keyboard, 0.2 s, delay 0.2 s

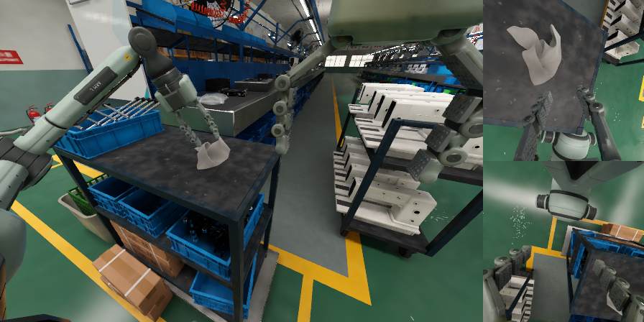R 109 91 152, 0 100 0, -90 0 43, 116. L -108 182 454, 36 90 23, 91 -39 9, 49. Camera 1176, 0 51 86, 100 0 0

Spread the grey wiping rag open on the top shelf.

L> a7 r1 w3 q4 j1
